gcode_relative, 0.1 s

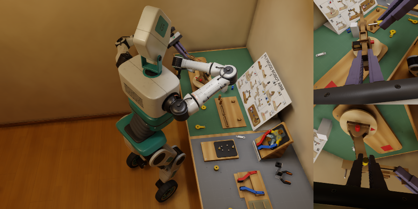R 434 36 205, 70 14 -70, -19 98 0, 14. L 478 155 203, 14 -81 -57, -98 -18 0, 11. Base. Camera -521 -830 1407, 37 51 -77, 77 -64 -5

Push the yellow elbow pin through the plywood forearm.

T1 G91 G1 X1.2 Y0.9 Z-1.1 A0.0 B0.0 C-0.5 S0.2
T2 G91 G1 X0.0 Y0.0 Z0.0 A0.0 B0.0 C0.0 S0.2
